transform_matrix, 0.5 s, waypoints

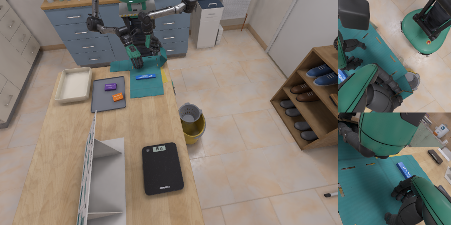R 461 -32 898, 1 0 -100, 87 50 1, 37, tips 15 21 125, 21 73 126, 4 72 125, -13 73 122, -27 75 109. L 405 121 971, 1 73 -68, 1 68 73, 1, tips 15 -31 124, 21 -47 124, 4 -47 123, -13 -47 121, -28 -50 109. Base. Camera 1391 65 1657, -55 6 -83, 14 99 -2
right matrix: -0.500 0.866 0.011 0.461 0.866 0.500 0.005 -0.032 -0.001 0.012 -1.000 0.898; gripper: 0.037; thumb: 0.015 0.021 0.125; index: 0.021 0.073 0.126; middle: 0.004 0.072 0.125; ring: -0.013 0.073 0.122; little: -0.027 0.075 0.109
left matrix: -1.000 0.007 0.008 0.405 0.010 0.683 0.730 0.121 -0.001 0.730 -0.683 0.971; gripper: 0.001; thumb: 0.015 -0.031 0.124; index: 0.021 -0.047 0.124; middle: 0.004 -0.047 0.123; ring: -0.013 -0.047 0.121; little: -0.028 -0.050 0.109
base: 0.000 0.000 0.000

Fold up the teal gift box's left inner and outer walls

right matrix: -0.500 0.866 0.002 0.460 0.866 0.500 -0.005 -0.033 -0.005 -0.001 -1.000 0.892; gripper: 0.038; thumb: 0.015 0.021 0.124; index: 0.021 0.077 0.125; little: -0.027 0.076 0.109
left matrix: -1.000 0.007 -0.001 0.408 0.005 0.897 0.443 0.126 0.004 0.443 -0.897 1.008; gripper: 0.038; thumb: 0.015 -0.015 0.125; index: 0.021 -0.072 0.125; middle: 0.003 -0.072 0.125; ring: -0.013 -0.069 0.121; little: -0.028 -0.072 0.109
